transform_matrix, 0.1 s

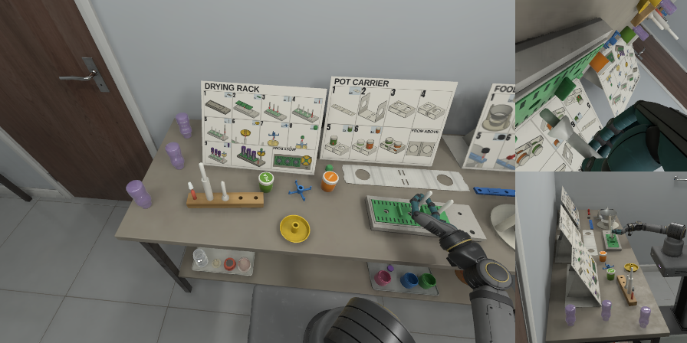R 426 -273 112, 97 -26 -4, 26 97 4, 7, tips 13 27 104, 17 47 106, 3 48 105. Base. Head 5 50. Camera 15 164 680, 64 6 -77, 9 -100 0
matrix: -0.028 0.259 0.965 0.426 0.047 0.965 -0.258 -0.273 -0.998 0.038 -0.040 0.112; gripper: 0.007; thumb: 0.013 0.027 0.104; index: 0.017 0.047 0.106; middle: 0.003 0.048 0.105
base: 0.000 0.000 0.000
head: 0.087 0.873

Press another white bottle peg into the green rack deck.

matrix: -0.029 0.260 0.965 0.426 0.048 0.965 -0.258 -0.272 -0.998 0.039 -0.040 0.109; gripper: 0.000; thumb: 0.014 0.039 0.101; index: 0.017 0.039 0.102; middle: 0.003 0.045 0.104
base: 0.000 0.000 0.001
head: 0.087 0.874
